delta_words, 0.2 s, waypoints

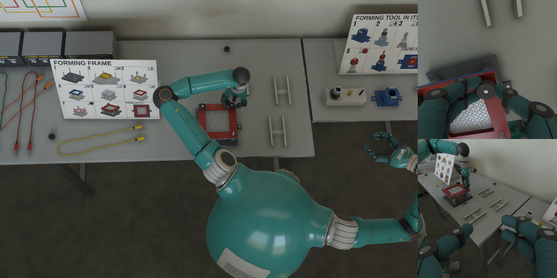R 662 1463 499, -66 45 60, 66 -4 75, 40, tips 0 -29 146, 12 28 146, -12 28 146. L 170 1679 736, -5 100 -8, 96 2 -27, 17, tips 0 17 145, 12 -16 146, -12 -16 146. Base. Camera 1784, 4 94 33, 100 -4 0

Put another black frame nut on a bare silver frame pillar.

R right 0 close 1t500500500i500499500m500500500 L left 1 cw 29 close 15t500480491i500517493m500514494 B500500500
